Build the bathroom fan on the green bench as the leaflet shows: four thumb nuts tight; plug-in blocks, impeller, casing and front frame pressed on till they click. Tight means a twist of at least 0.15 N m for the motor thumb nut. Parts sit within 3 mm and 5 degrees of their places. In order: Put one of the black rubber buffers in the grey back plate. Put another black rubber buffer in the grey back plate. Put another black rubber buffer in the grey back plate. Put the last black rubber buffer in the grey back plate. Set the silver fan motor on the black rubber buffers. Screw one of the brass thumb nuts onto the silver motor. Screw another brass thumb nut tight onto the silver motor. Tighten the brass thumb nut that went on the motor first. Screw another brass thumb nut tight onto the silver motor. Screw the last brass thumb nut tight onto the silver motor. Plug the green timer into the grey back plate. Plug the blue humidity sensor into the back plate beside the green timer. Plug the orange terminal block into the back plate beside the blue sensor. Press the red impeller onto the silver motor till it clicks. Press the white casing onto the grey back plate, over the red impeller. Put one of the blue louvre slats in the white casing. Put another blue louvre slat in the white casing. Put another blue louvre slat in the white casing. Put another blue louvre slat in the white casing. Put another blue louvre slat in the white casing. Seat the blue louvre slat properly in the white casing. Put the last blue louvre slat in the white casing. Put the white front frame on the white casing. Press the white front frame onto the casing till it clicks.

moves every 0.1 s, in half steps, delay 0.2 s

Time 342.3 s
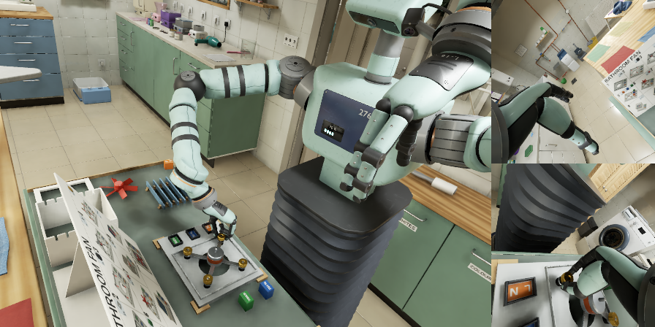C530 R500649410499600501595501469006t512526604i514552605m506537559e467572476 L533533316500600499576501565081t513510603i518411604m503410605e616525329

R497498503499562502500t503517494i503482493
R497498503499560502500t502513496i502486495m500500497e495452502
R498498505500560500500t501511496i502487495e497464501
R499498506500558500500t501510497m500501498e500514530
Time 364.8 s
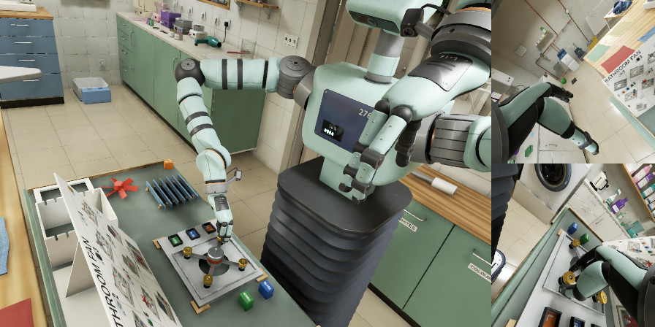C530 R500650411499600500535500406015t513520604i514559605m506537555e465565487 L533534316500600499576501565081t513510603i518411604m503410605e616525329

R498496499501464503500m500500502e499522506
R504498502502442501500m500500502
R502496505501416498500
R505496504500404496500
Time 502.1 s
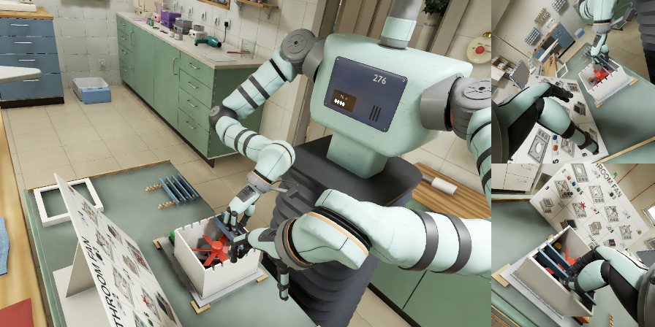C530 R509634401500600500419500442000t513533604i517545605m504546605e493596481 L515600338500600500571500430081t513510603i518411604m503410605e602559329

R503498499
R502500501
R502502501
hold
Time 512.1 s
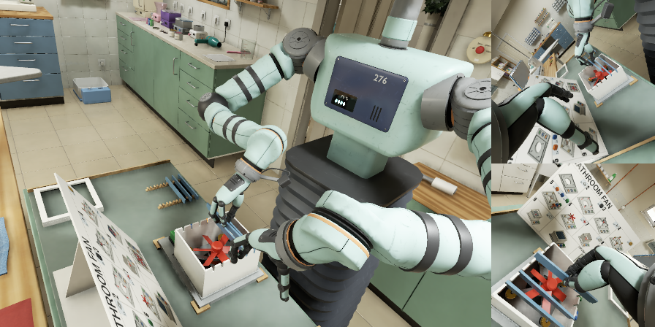C530 R501623393500600500419500442000t512534604i518545606m504547605e485585473 L515600338500600500571500430081t513510603i518411604m503410605e602559329

R499506502
hold
hold
hold
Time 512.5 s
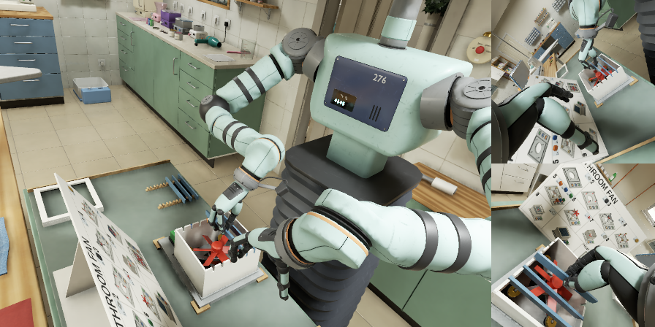C530 R501628394500600500419500442000t512534604i518545606m504547605e486587474 L515599339500600500571500430081t513510603i518411604m503410605e602559329

hold
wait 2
R500498504
hold
R500496504
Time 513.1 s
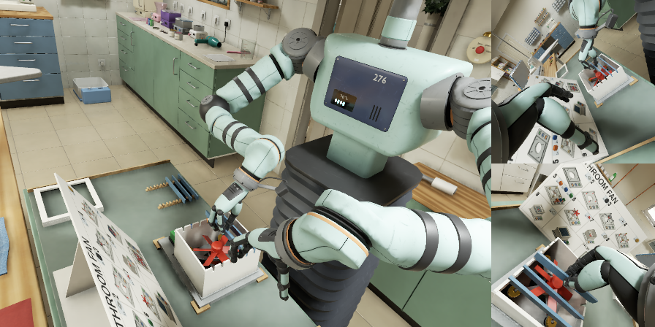C530 R501628394500600500419500442000t512534604i518545606m504547605e486587474 L515599338500600500571500430081t513510603i518411604m503410605e602559329

hold
hold
R501500503494504504500
R503500503489506506500
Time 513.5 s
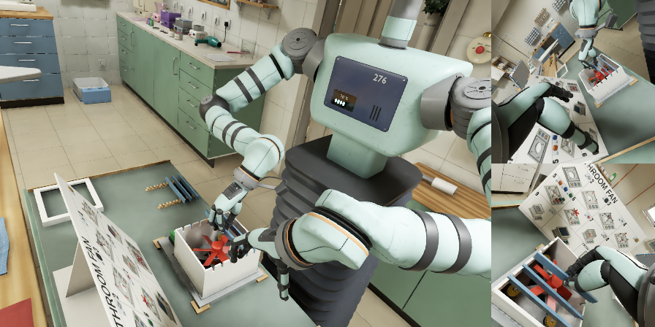C530 R501628394500600500419500442000t512534604i518545606m504547605e486587475 L515600338500600500571500430081t513510603i518411604m503410605e602559329

R505500504488508508500t502511497i499491496e505506504
R505500504488508508500
R504502502
R502506501
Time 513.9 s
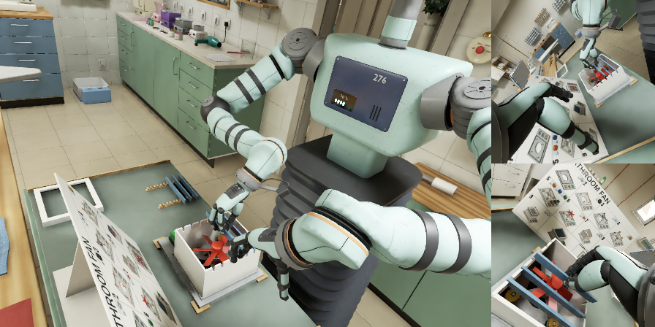C530 R501629394495600492416492446000t512533605i518544606m504547605e486588476 L515599338500600500571500430081t513510603i518411604m503410605e602559329

R501506503
R501504503
hold
hold
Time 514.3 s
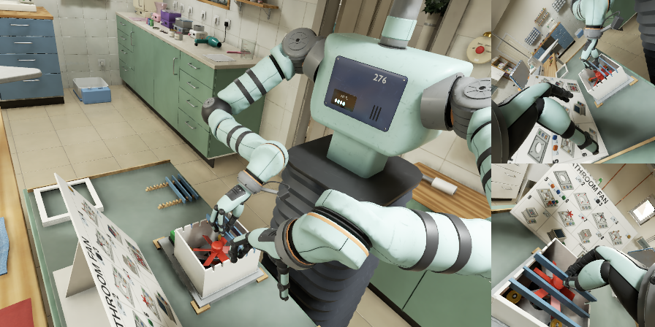C530 R501630394494599490416490447000t512533605i518544605m504547605e487589477 L515600338500600500571500430081t513510603i518411604m503410605e602559329

R501498503
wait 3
R499498502503504499500
R500498500506506496500
R500498500508506497500t503512496
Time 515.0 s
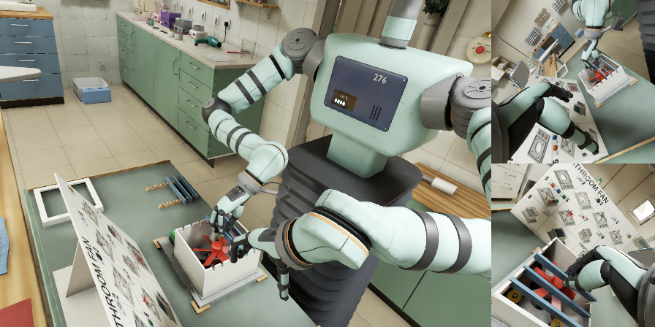C530 R501630394494599491416490447000t512533605i518544605m504547605e487589477 L515600338500600500571500430081t513510603i518411604m503410605e602559329

R500496500508506497500
hold
R501496503500502500500
R501496503
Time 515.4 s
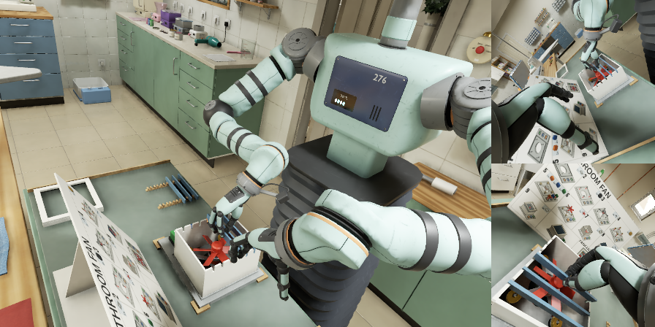C530 R501631394496600495414494450000t512533605i518544605m504547605e489590474 L515600338500600500571500430081t513510603i518411604m503410605e602559329

hold
hold
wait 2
R502498501501498498500
R502498501504498495500
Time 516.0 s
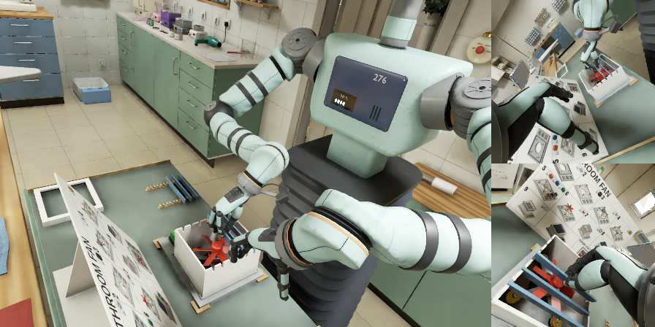C530 R501631394496600496413495451000t512533605i518544605m504547605e489591474 L515600338500600500571500430081t513510603i518411604m503410605e602559329

R501500503504498495500
R501502503
R501506503
R501508503
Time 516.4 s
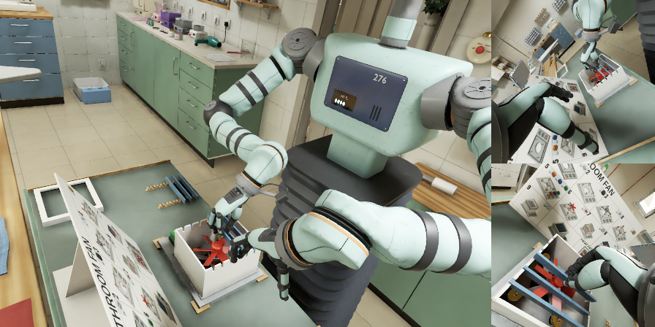C530 R501631394499600499413498450000t512533605i518544605m504546605e489590474 L515600338500600500571500430081t513510603i518411604m503410605e602559329

R502508501
R502510501
R501508503
R501504503
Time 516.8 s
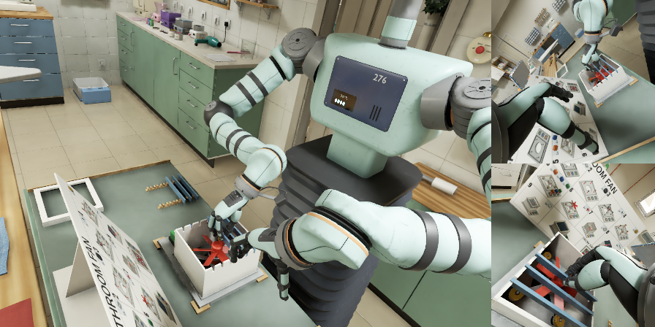C530 R501633394499600499413498450000t512533605i518544605m504546605e489591474 L515600338500600500571500430081t513510603i518411604m503410605e602559329

hold
hold
R501500503
hold
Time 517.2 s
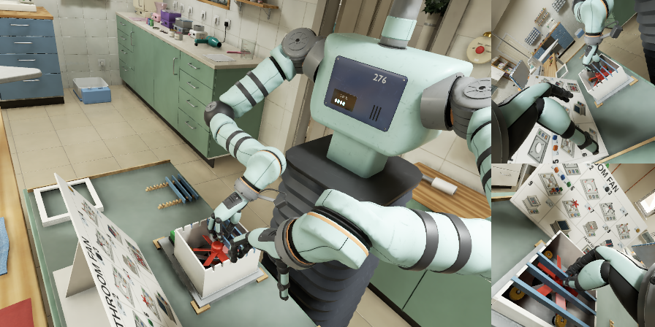C530 R501634394499600499413498450000t512533605i518544605m504546605e489591474 L515599338500600500571500430081t513510603i518411604m503410605e602558329

R502500501
hold
hold
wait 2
Rt501506498i499496499m500498500
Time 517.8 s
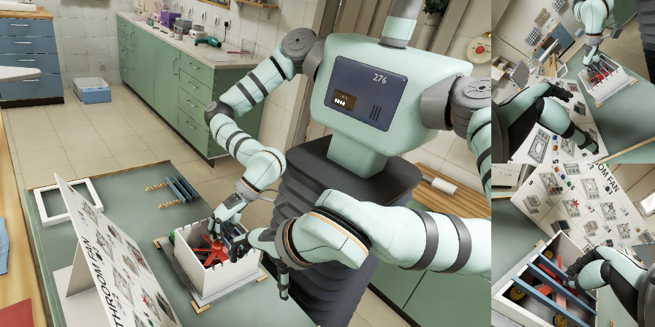C530 R501635394499600499413498450000t512533605i518544605m504546605e490591474 L515599338500600500571500430081t513510603i518411604m503410605e602559329

Rt501500500i500500501m500499500
Rt500499500i500501500m500501500
Rt500498500i500501499m500502499
Ri500502499m500503499
R501498503t500497500i500503500m500503500
Rt501495500i500506500m500504501
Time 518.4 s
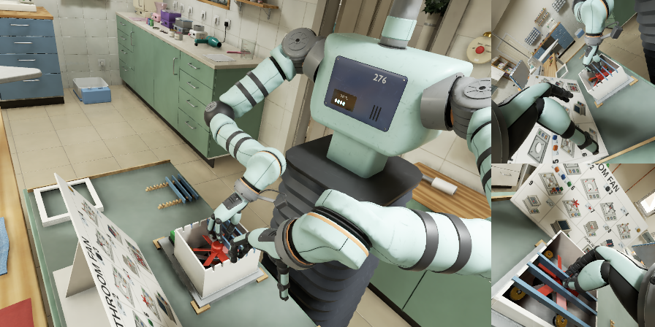C530 R501635394499600499413498450004t512531605i518546606m503548605e490591474 L515600338500600500571500430081t513510603i518411604m503410605e602559329

Rm500502501
Rt500498499i500503500
hold
R501488503
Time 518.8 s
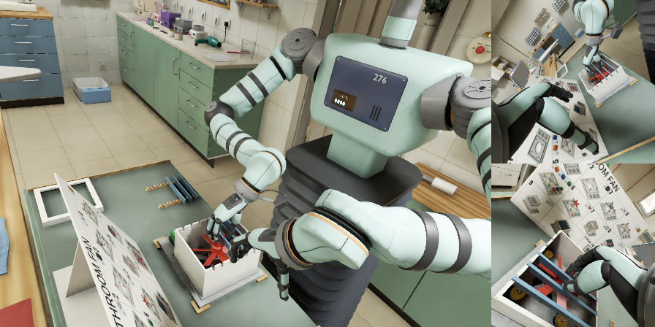C530 R501635394499600499413498450011t513528605i518551605m503552605e490591474 L515600338500600500571500430081t513510603i518411604m503410605e602559329

R500470504t500498500e490490498
R492458518500498500500t500499500
R479458543
R465474565500498500500
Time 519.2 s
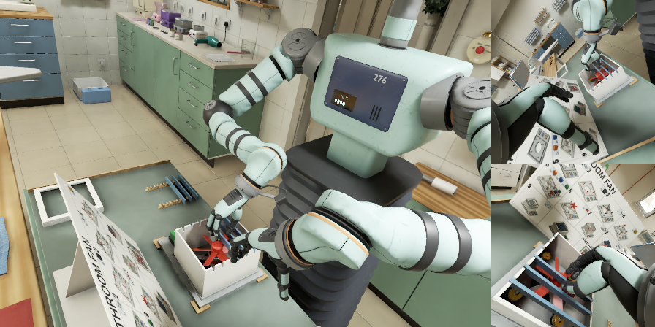C530 R501631394499600498414498450013t512527604i518552606m503552606e489590474 L515600338500600500571500430081t513510603i518411604m503410605e602559329

R456500581500496500500
R451516588e471466596
R450522589500496500500e477460597
R451524588e484458596
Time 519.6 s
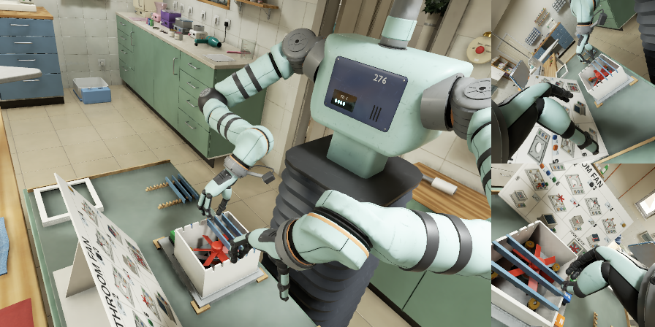C530 R492628409499600498415498448013t512526604i518552606m503552606e483586488 L515600338500600500571500430081t513510603i518411604m503410605e602559329

R452522588503498499500
R452522588503496499500
R451522586
R451522588500498500500
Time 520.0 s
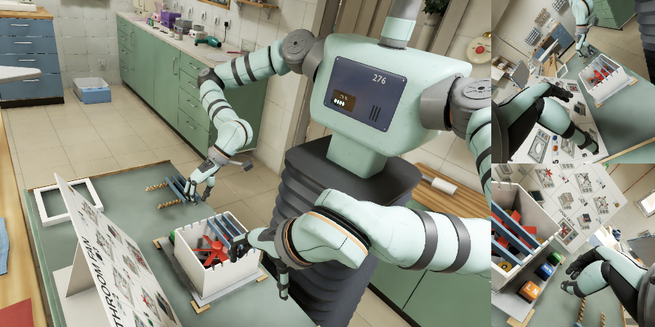C530 R481634428500600499416499446013t512526604i518552606m503552606e479577509 L515599339500600500571500430081t513510603i518411604m503410605e602559329

R452522588500496500500e510442568
R452522588e510442557
R452522588502498501500
R456526579502498501500
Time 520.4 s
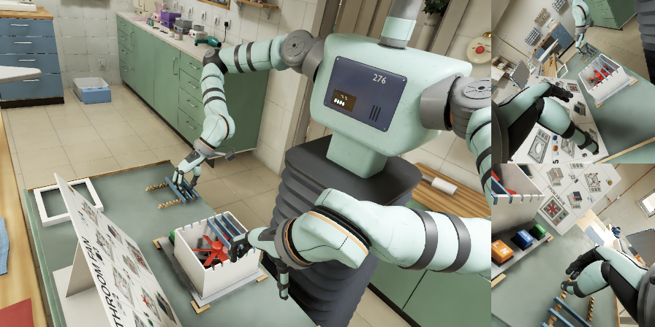C530 R470639447500600499418499443013t512526604i518552606m503552606e481565527 L515599339500600500571500430081t513510603i518411604m503410605e602559329

R464528567500496500500
R475530548
R487530525
R497524507
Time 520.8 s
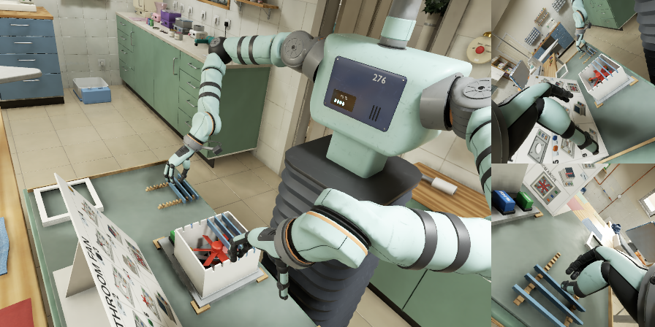C530 R461646463500600499419499441013t512526604i518552606m503552606e484557536 L515599339500600500571500430081t513510603i518411604m503410605e602559329

R501512503
R504504500
hold
hold
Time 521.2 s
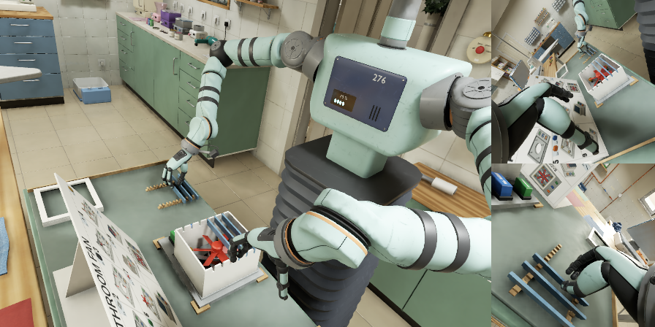C530 R460651465500600499419499441013t512526604i518552606m503552606e486559536 L515599339500600500571500430081t513510603i518411604m503410605e602559329

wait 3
R503496499
hold
hold
R503498499
hold
R502498501
